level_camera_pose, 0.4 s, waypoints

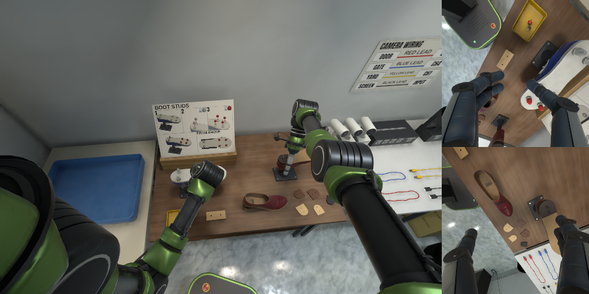R 292 751 504, 0 100 0, 28 0 96, 126, tips 0 -75 146, 12 74 147, -12 74 147. L -76 803 387, 0 100 0, -56 0 83, 37, tips 0 27 145, 12 -27 146, -12 -27 146. Base. Camera 1841, 0 80 60, 100 0 0
R573688376500600500528500596126t500500500i500500500m500500500 L481701347500600500444500583037t500500500i500500500m500500500 B500500500

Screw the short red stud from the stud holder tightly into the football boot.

L481701346500600500444501583037
